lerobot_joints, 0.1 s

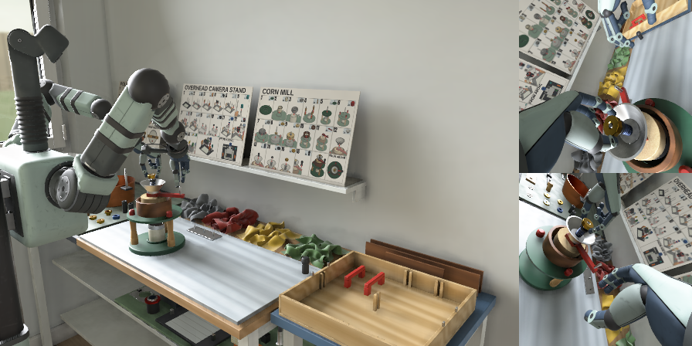R joints 161 31 34 127 21 -13 -38, 432 -98 283, 0 0 -100, 74 67 0, 39, tips 13 13 105, 20 65 106, 5 65 105, -8 34 55. L joints 144 35 57 124 44 -6 -32, 448 77 273, 0 0 -100, -82 57 0, 12, tips 3 -22 104, 24 -56 106, 5 -38 62, -8 -35 55. Torso joints 785. Base. Camera -375 -1211 657, 70 66 -25, 68 -73 -1
{"right_j1.pos": 160.8, "right_j2.pos": 31.1, "right_j3.pos": 34.3, "right_j4.pos": 126.7, "right_j5.pos": 21.5, "right_j6.pos": -13.3, "right_j7.pos": -38.0, "right_grip.pos": 49, "right_thumb_x.pos": 12.6, "right_thumb_y.pos": 13.2, "right_thumb_z.pos": 104.5, "right_index_x.pos": 20.2, "right_index_y.pos": 65.0, "right_index_z.pos": 105.5, "right_middle_x.pos": 5.0, "right_middle_y.pos": 65.5, "right_middle_z.pos": 105.0, "right_ring_x.pos": -8.3, "right_ring_y.pos": 33.6, "right_ring_z.pos": 55.5, "left_j1.pos": 144.1, "left_j2.pos": 34.7, "left_j3.pos": 57.2, "left_j4.pos": 123.7, "left_j5.pos": 44.0, "left_j6.pos": -6.1, "left_j7.pos": -32.3, "left_grip.pos": 15, "left_thumb_x.pos": 2.8, "left_thumb_y.pos": -22.1, "left_thumb_z.pos": 104.3, "left_index_x.pos": 23.5, "left_index_y.pos": -55.6, "left_index_z.pos": 105.9, "left_middle_x.pos": 5.5, "left_middle_y.pos": -37.8, "left_middle_z.pos": 62.2, "left_ring_x.pos": -8.3, "left_ring_y.pos": -34.8, "left_ring_z.pos": 54.7, "t1.pos": 785.0, "forward.pos": 0.0, "left.pos": 0.0, "turn_left.pos": 0.0}

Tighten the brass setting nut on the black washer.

{"right_j1.pos": 160.8, "right_j2.pos": 31.1, "right_j3.pos": 34.3, "right_j4.pos": 126.7, "right_j5.pos": 21.5, "right_j6.pos": -13.3, "right_j7.pos": -38.0, "right_grip.pos": 49, "right_thumb_x.pos": 12.6, "right_thumb_y.pos": 12.9, "right_thumb_z.pos": 104.5, "right_index_x.pos": 20.2, "right_index_y.pos": 64.5, "right_index_z.pos": 105.5, "right_middle_x.pos": 5.0, "right_middle_y.pos": 64.9, "right_middle_z.pos": 105.0, "right_ring_x.pos": -8.3, "right_ring_y.pos": 33.8, "right_ring_z.pos": 54.9, "left_j1.pos": 144.1, "left_j2.pos": 34.7, "left_j3.pos": 57.2, "left_j4.pos": 123.7, "left_j5.pos": 44.0, "left_j6.pos": -6.1, "left_j7.pos": -32.4, "left_grip.pos": 22, "left_thumb_x.pos": 2.8, "left_thumb_y.pos": -17.1, "left_thumb_z.pos": 104.3, "left_index_x.pos": 23.5, "left_index_y.pos": -59.6, "left_index_z.pos": 105.9, "left_middle_x.pos": 5.4, "left_middle_y.pos": -37.9, "left_middle_z.pos": 62.2, "left_ring_x.pos": -8.3, "left_ring_y.pos": -34.8, "left_ring_z.pos": 54.4, "t1.pos": 785.0, "forward.pos": 0.0, "left.pos": 0.0, "turn_left.pos": 0.0}
